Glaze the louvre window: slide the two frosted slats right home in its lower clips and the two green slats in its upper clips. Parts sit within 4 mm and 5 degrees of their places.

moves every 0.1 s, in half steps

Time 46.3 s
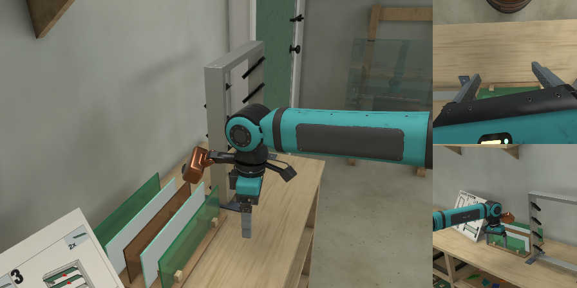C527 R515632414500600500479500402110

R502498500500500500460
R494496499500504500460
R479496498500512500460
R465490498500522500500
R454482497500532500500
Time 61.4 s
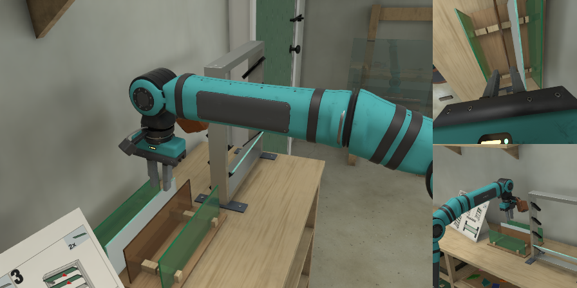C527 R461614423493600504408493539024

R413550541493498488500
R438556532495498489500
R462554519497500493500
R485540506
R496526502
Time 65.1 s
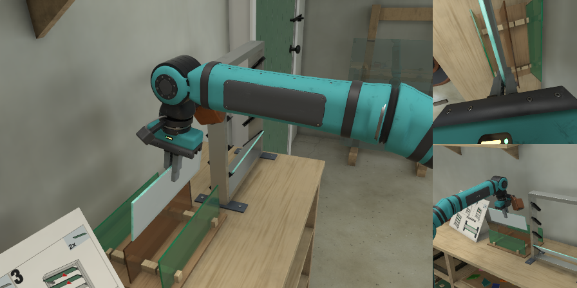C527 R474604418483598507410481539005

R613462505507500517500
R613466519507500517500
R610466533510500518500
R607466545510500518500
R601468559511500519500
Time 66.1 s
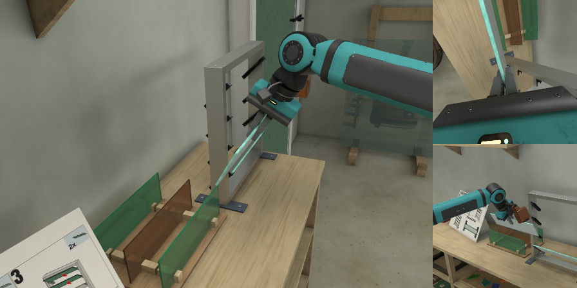C527 R519592444454587519420450534005

R569480599510500518500
R565482605510500518500
R559486612510502518500
R552488617509502516500
R544494618506502515500
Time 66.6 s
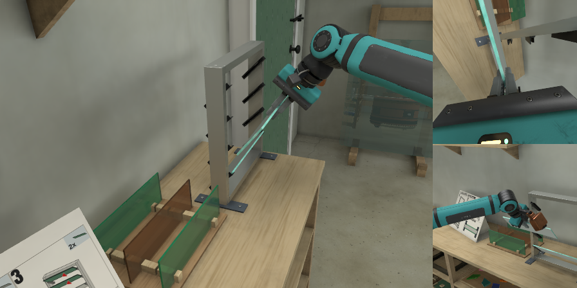C527 R532589467444579524427439531005

R535502616506500515500
R522512611506502513500
R507522602507502512500
R492530577504502509500
R480530550503500507500
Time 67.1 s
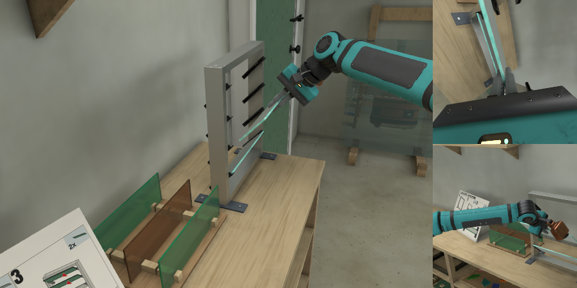C527 R536594494436572528434431529005

R480522524
R485512511
R495504502
R499498498
hold
R501494497501500502500
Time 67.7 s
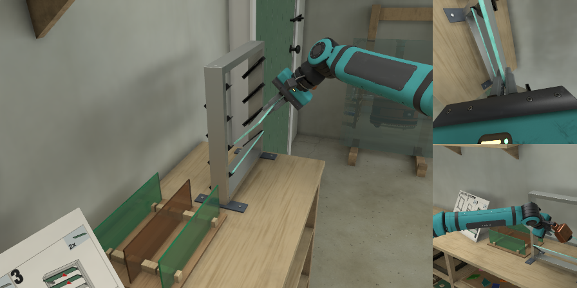C527 R533597496436571528435430528005

hold
hold
R496502500
R488508503503500501500
R485512505
R486514504501500502500
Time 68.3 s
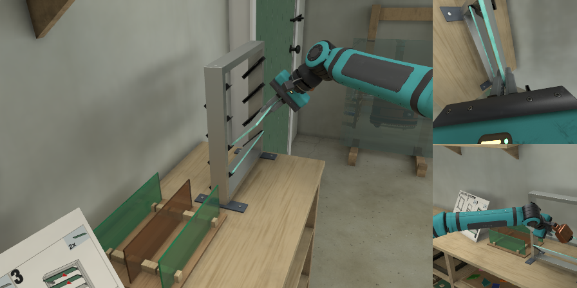C527 R531599497435571529435429527005

R486514504
R483518505
R474524509
R464532513
R456540519
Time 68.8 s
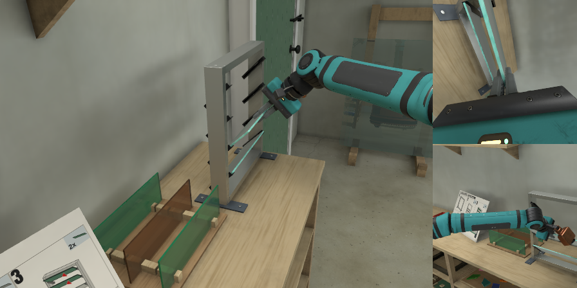C527 R525605500435571528435429528005

R454546520
R457544517
R465534511
R476522506
R486512504
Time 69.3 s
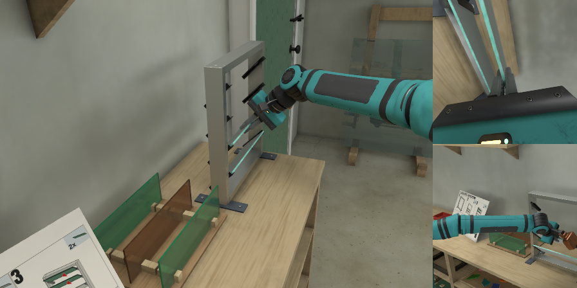C527 R515616504435571528435429528005

R496504500
hold
R497500499
hold
hold
R501496497
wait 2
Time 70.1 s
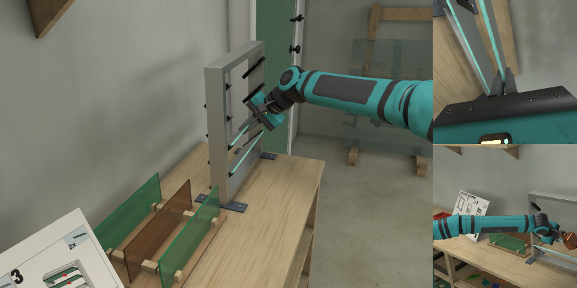C527 R515616504435571529435429528005

hold
R503494497
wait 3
R501496497500500500514
R501496497500500500509
hold
hold
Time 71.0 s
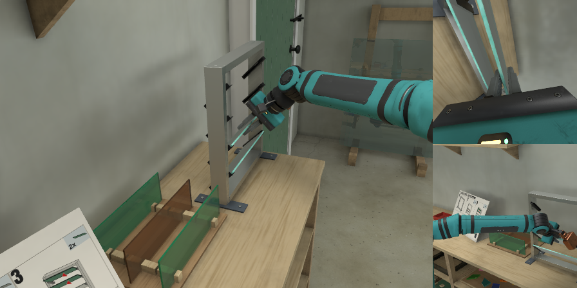C527 R515616504435571528435429528014

hold
hold
R515486494
R531472486
R547448467
R552434444499500498510
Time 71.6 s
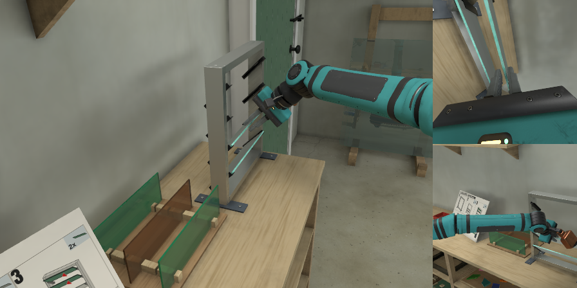C527 R521610500435571528435429528014

R537436416498500495500
R517448394496500491500
R493466381494500487500
R476478377494500485500
R464490378493500484500
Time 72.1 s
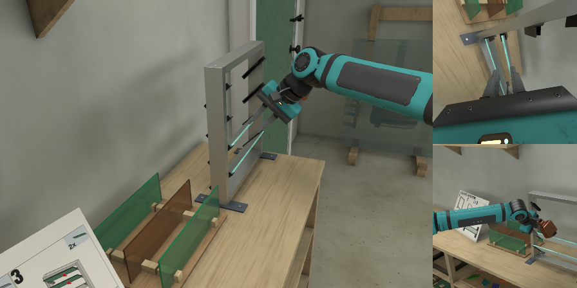C527 R521601475442577526429436531024

R454496381493498484500
R446502384492498482500
R444504385492498482500
R441506386491498480500
R437508386489498481500
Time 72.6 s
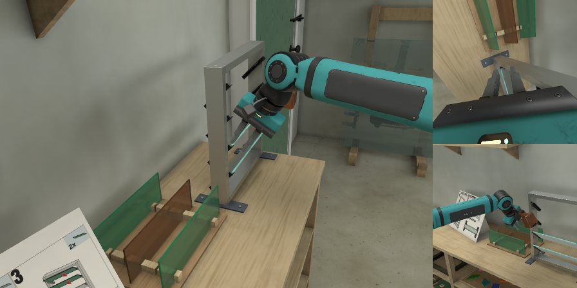C527 R508602448454586521420450534024

R430508391489500481500
R425506393489500481500
R417504401490498478500
R407504410488498479500
R398504427488498479500
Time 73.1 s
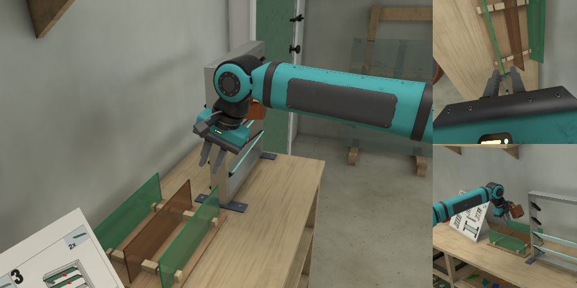C527 R489604425470594514413467537024

R391506447489498481500
R387510471489498481500
R384514494489500481500
R382518515490500482500
R385522531490500482500
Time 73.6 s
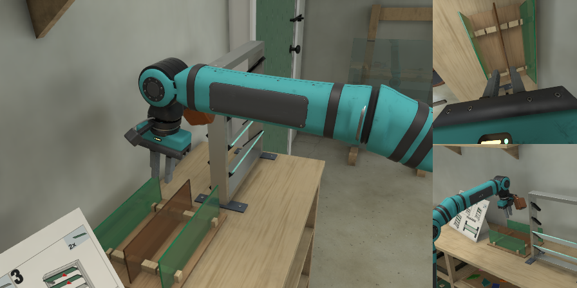C527 R462607422486599507409484539024

R390530544491498484500
R397538554491500484500
R409550557494500487500
R424558555495500489500
R446560541496500491500
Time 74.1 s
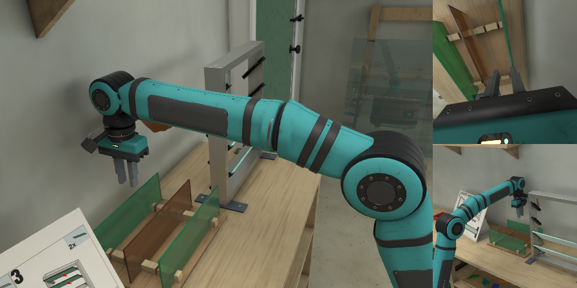C527 R440618434498600502408497539024

R468556527497500493500
R487542510
R496526502
R501510497500500500500
hold
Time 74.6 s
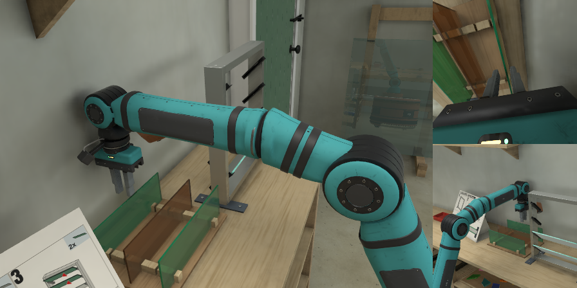C527 R437626437500600500408500539024

hold
hold
R503516497
R503534497
R501554497
R501558497
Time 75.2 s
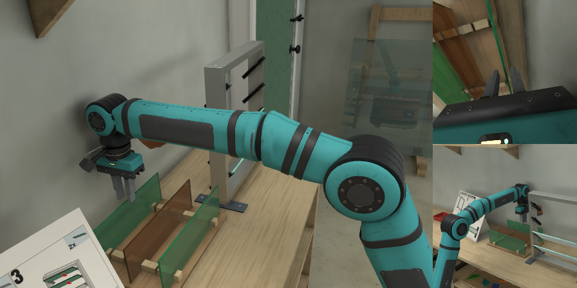C527 R437632436501600500408500539024

R502550499
R502536499
R502520499
R501512497
R501504497
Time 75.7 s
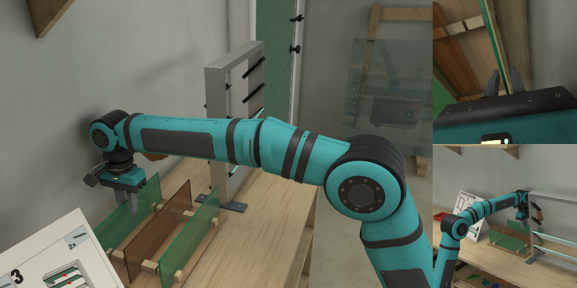C527 R437641437501600500408500539024

hold
hold
R501496497500500500476
hold
hold
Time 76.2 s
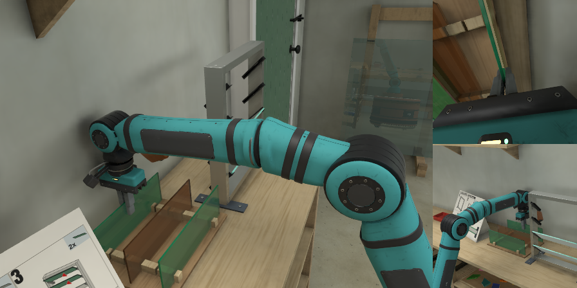C527 R437642437501600500408500539005

hold
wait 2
R504478498
R504456498
R506428498502500504500
R508410494502500506500
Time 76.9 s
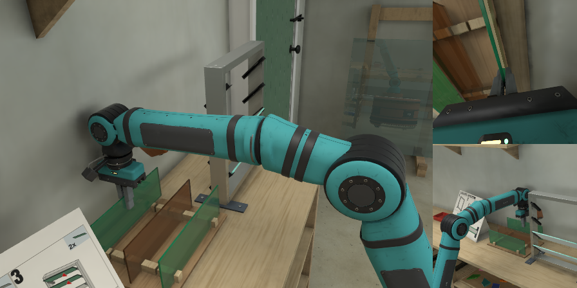C527 R437636437500600500408500539005

R519394488503500507500
R534388479504500509500
R555396467505500511500
R575408456506500513500
R591426449506500515500
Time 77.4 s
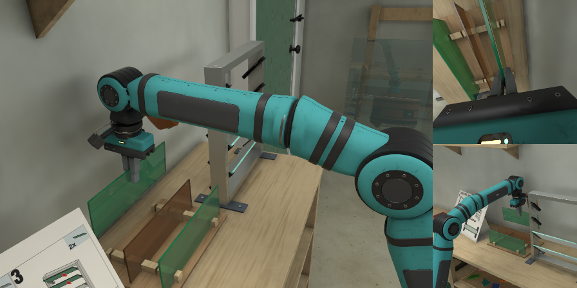C527 R446612431492600504408492539005

R599440448506500515500
R606450452506500515500
R608454457506500515500
R611454469506500515500
R613452479507500517500
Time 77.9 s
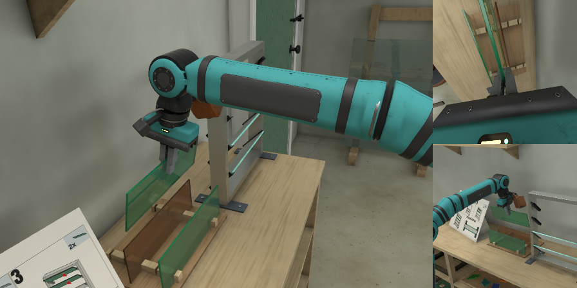C527 R471601421480598509410478538005

R612450493509500516500
R612446502509500516500
R610444518507500517500
R610442533508500518500
R604444549510500518500
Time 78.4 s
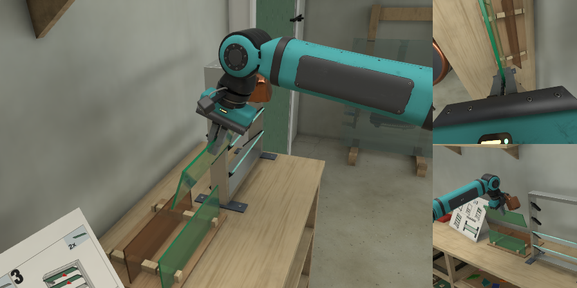C527 R497589423466593514414463536005

R597446559510502518500
R586448570509502516500
R580448579509502516500
R575448587509500516500
R574452595507500517500
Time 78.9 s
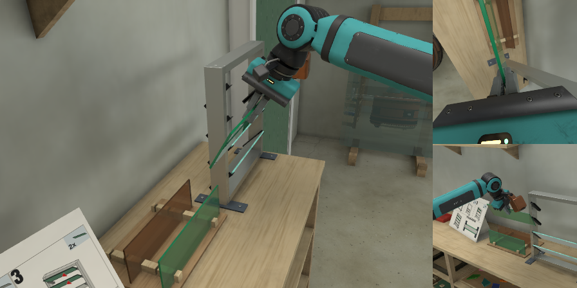C527 R517578440454586520420450534005

R572458602507502517500
R567462606509502516500
R561468611509502516500
R554474614508502514500
R546480617508502514500
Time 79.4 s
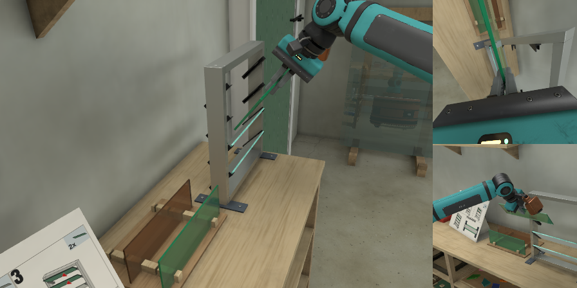C527 R532570465443579525428438531005

R538488619507502512500
R523498619506500513500
R507510612505500511500
R493522588504502509500
R483528557503502507500
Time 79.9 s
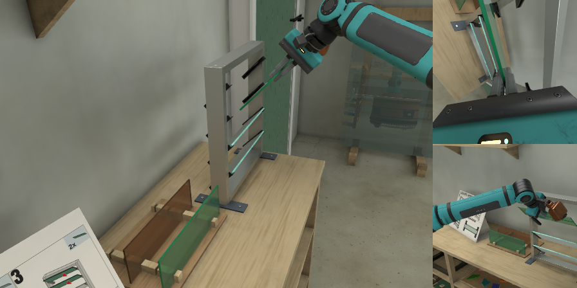C527 R536571493437572528433431528005

R483522527
R485514511
hold
hold
hold
hold
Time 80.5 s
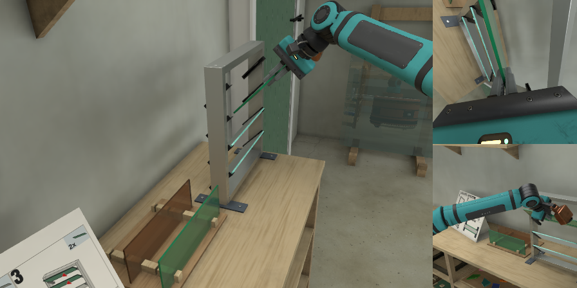C527 R533575497436571528435430528005

hold
R493500499
R487506499503500501500
R483512501
R486514502
R485514505
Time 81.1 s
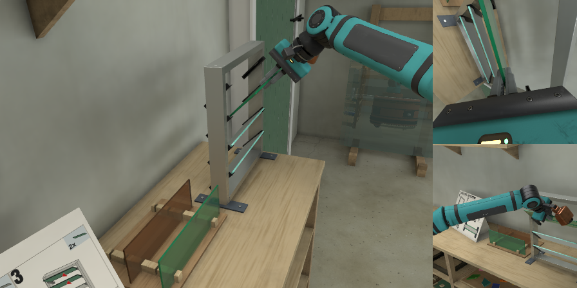C527 R530578497436571529435429528005

R483518505
R475526509
R468536512
R459544516
R455548517
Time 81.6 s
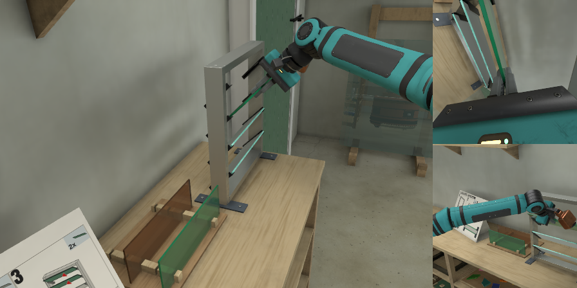C527 R523586501436571529435429528005

R458542514
R466534513
R475524509
R485514505
R494504501
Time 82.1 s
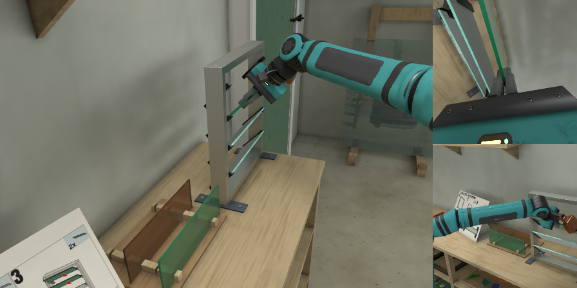C527 R515594504435571529435429528005

hold
hold
R501496497
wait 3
R502498499500500500514
R501498497500500500509
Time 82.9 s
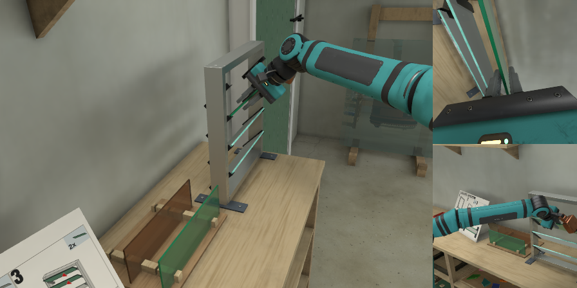C527 R515595504436571529435430528019

hold
hold
hold
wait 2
R512484493
R526468484
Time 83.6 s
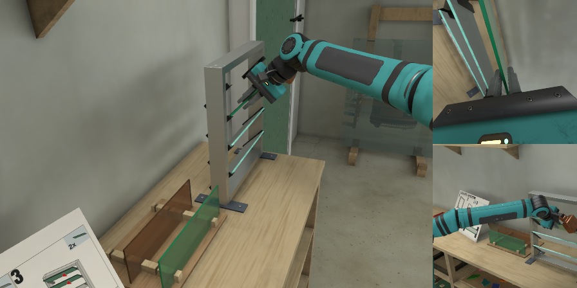C527 R516593503436571529435429528014

R545446467499500498500
R553436446498500495510
R540442417495500489500
R517458394493500484500
R493482381491500480500
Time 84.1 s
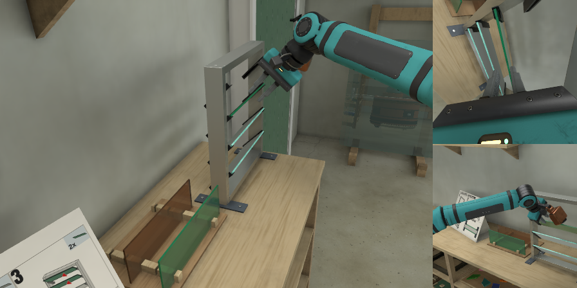C527 R524582486441576526430436530024

R480500380490500478500
R472516381490498478500
R466524384489498476500
R458532385489500474500
R453538387487500475500
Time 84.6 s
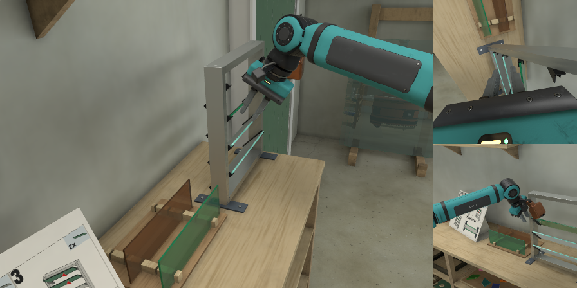C527 R516587459457588520419453535024

R447542390487498475500
R446542393488498473500
R444544394488498473500
R443546396487500475500
R440550400487500475500
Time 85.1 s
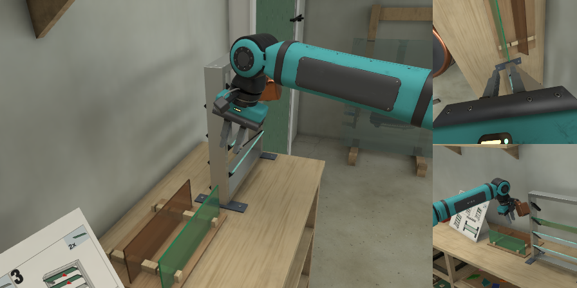C527 R502598435477597511411474538024

R434554407487498475500
R428558416488498477500
R426564428488498479500
R431576447489500481500
R437584466491500484500
